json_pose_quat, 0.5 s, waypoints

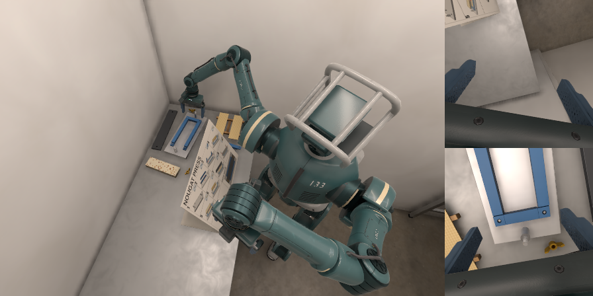R 2 -671 93, 15 6 -99, 39 -92 0, 106. L 415 -28 455, 0 0 -100, 0 100 0, 110. Base. Camera 549 47 1073, -41 -37 -83, -67 74 0
{"right": {"position": [0.002, -0.671, 0.093], "rotation": [0.017, -0.976, -0.201, -0.080], "gripper": 0.106}, "left": {"position": [0.415, -0.028, 0.455], "rotation": [0.000, 0.000, 1.000, 0.000], "gripper": 0.110}, "base": [0.000, 0.000, 0.000]}

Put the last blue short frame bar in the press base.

{"right": {"position": [0.001, -0.663, 0.127], "rotation": [0.012, -0.972, -0.231, -0.051]}}
